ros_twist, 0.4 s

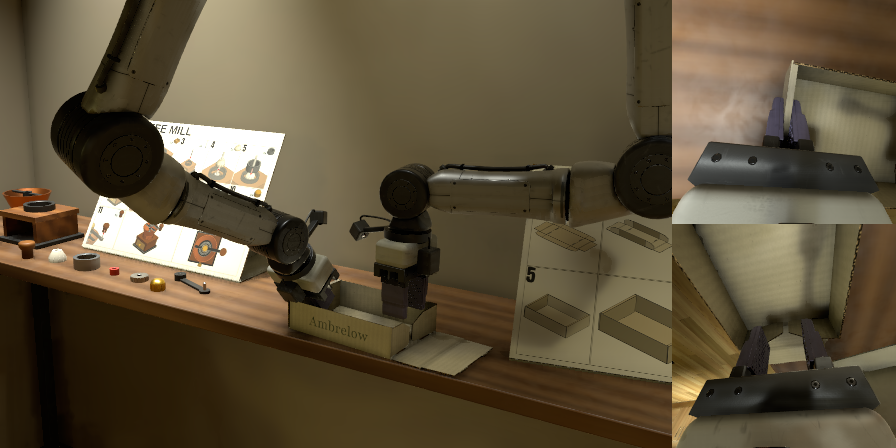R 186 -6 62, 0 0 -100, 66 -75 0, 42. L 319 95 26, 42 -48 -77, -75 -66 1, 6. Base. Camera -807 313 440, 95 -20 -24, -20 -98 2

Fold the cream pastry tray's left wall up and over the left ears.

right_twist: {linear: {x: -0.082, y: -0.073, z: 0.017}, angular: {x: 0.01, y: 0.00, z: -0.50}}
right_gripper: {position: 0.011}
left_twist: {linear: {x: -0.001, y: -0.001, z: 0.001}, angular: {x: -0.01, y: -0.02, z: 0.00}}
left_gripper: {position: 0.000}
cmd_vel: {linear: {x: 0.000, y: 0.000}, angular: {z: 0.000}}
